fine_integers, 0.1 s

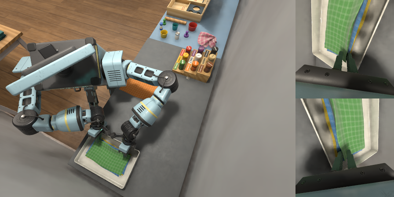R 451 92 40, 43 -25 -87, 75 -44 50, 14. L 549 261 42, 44 -25 -86, -75 43 -50, 14. Base. Camera 647 416 927, -45 0 -89, 9 100 -4
45100,9168,4003,23126,13302,3574,1433,54871,26060,4158,-14111,24242,-6560,1428,0,0,0

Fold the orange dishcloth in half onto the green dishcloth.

45059,9260,4344,23120,13296,3575,1433,54703,26133,4498,-14110,24234,-6569,1428,-3,0,0
